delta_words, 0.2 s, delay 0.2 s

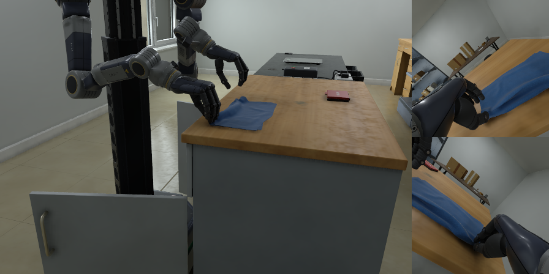R 21 280 922, 41 91 -13, 86 -42 -27, 0, tips 15 38 126, 22 49 125, 3 48 125, -13 47 121, -28 49 109. L 95 231 1138, 29 95 -8, -91 30 29, 27, tips 15 -26 125, 21 -67 126, 4 -67 125, -13 -68 122, -28 -70 109. Camera 1151, 0 35 94, 100 -1 0

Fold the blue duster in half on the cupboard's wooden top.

R right 0t501513496i499494497m500498499r500500500l500500500 L right 11 down 19 near 18 tipaway 4 tipleft 12 open 1t500500500i500500500r500500500l500500500
